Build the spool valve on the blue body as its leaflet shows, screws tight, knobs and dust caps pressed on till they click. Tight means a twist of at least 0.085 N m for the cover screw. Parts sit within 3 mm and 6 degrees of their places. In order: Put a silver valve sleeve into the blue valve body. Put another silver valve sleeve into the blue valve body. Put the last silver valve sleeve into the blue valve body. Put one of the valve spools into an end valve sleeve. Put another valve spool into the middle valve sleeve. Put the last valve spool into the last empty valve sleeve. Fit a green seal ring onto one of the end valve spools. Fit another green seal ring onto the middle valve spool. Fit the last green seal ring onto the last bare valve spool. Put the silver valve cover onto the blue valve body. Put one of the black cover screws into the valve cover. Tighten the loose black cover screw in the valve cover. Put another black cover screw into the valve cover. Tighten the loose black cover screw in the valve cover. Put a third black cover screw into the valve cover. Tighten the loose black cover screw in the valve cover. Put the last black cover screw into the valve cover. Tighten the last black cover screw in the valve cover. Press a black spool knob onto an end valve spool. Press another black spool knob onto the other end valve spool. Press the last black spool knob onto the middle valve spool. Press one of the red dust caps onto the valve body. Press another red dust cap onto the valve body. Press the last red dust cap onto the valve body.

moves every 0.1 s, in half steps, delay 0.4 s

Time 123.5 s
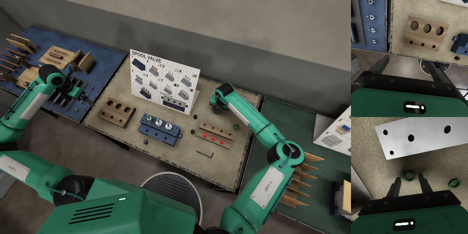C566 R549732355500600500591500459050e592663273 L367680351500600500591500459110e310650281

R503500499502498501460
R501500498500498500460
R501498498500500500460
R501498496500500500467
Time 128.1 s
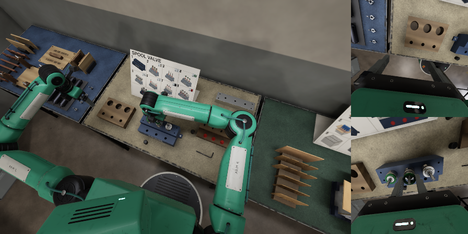C566 R463704330500600500591500459033e551648299 L367680351500600500591500459110e310650282

R501502498
R501508498
R501512496
R501514496
R503514497
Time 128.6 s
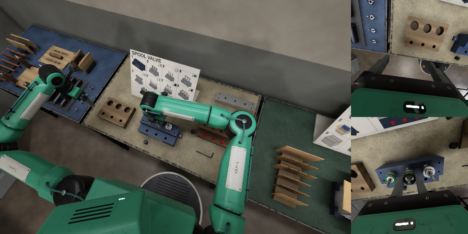C566 R463704330500600500591500459033e551649299 L367680351500600500591500459110e310650282

R501512498
R501508498
R501506498
hold
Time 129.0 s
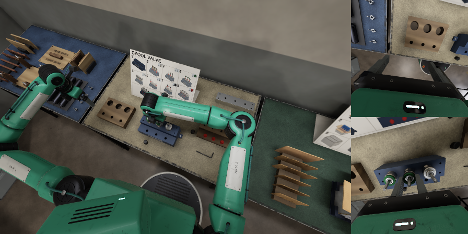C566 R463707330500600500591500459033e551651299 L367680351500600500591500459110e310650282

hold
hold
R501504496500500500515
R501504496500500500510
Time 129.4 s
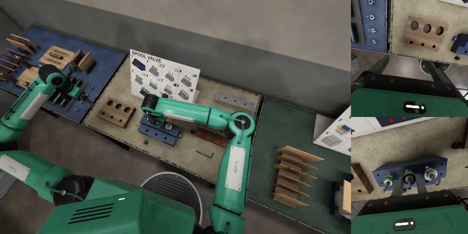C566 R463708330500600500591500459033e551651299 L367680351500600500591500459110e310650282

hold
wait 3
R501500498
hold
R501486496500500500507
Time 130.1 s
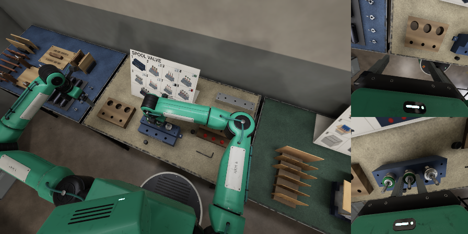C566 R463709330500600500591500459043e551651299 L367680351500600500591500459110e310650282

R501464496
R506452506
R514456526
R536470543
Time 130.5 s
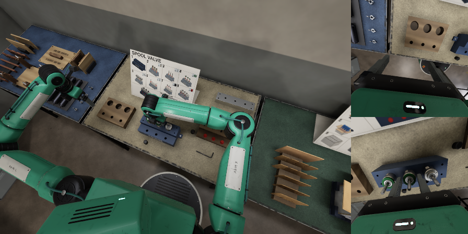C566 R463708330500600500591500459050e551651299 L367680351500600500591500459110e310650282

R563488555
R587502553
R598510540
R605512527
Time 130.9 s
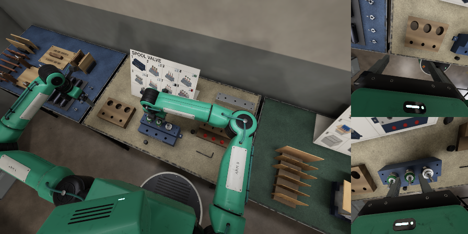C566 R466700335500600500591500459050e552647299 L367680351500600500591500459110e310650282

R606512517
R607512509
R607512503
R610514497
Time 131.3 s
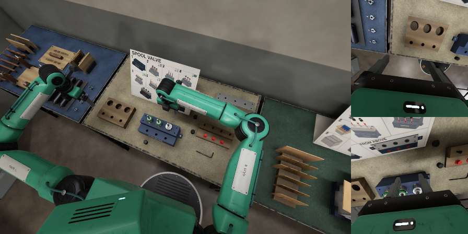C566 R486702345500600500591500459050e564648294 L367680351500600500591500459110e310650282

R610514491
R608514488e563504450
R608514484e562504446
R607514479e558506445
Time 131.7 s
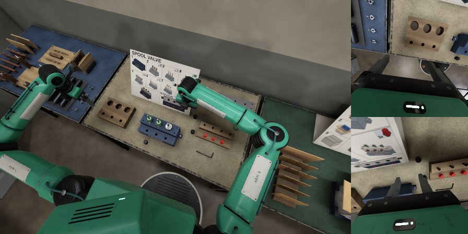C566 R509705346500600500591500459050e579650285 L367680351500600500591500459110e310650282

R606518479500500500500e555508441
R606518477
R605522470
R602524465
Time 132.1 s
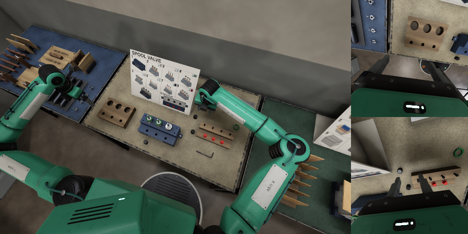C566 R532708343500600500591500459050e593651273 L367680351500600500591500459110e310650281

R600526464
R597530463
R591536461
R572538465
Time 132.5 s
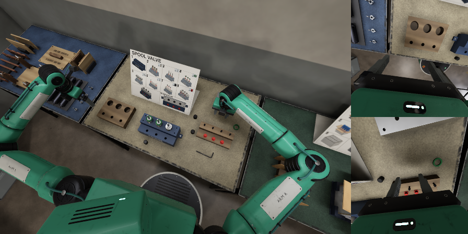C566 R554713338500600500591500459050e604653259 L367680351500600500591500459110e310650281

R547540475
R524534485
R509524493
R501514496
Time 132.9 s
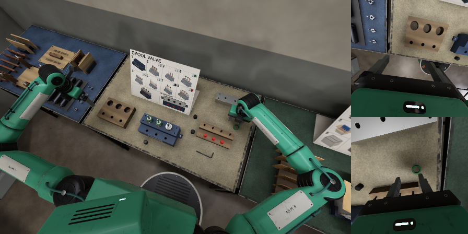C566 R573721330500600500591500459050e612657246 L367680351500600500591500459110e310650281

R499508497
hold
hold
hold
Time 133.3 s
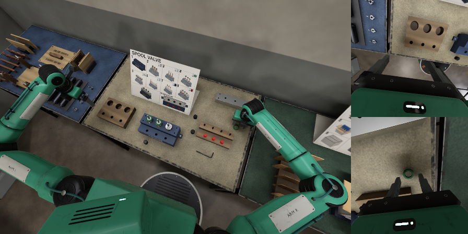C566 R576727329500600500591500459050e612659244 L367680351500600500591500459110e310650281

hold
hold
R500500500
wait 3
R496508499
R494518500
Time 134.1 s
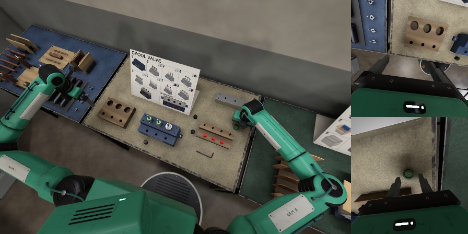C566 R576727329500600500591500459050e612659244 L367680351500600500591500459110e310650281

R496526501
R498526499e495508509
R501522498e499500502
R501514496e499500502
R501506496e500504500
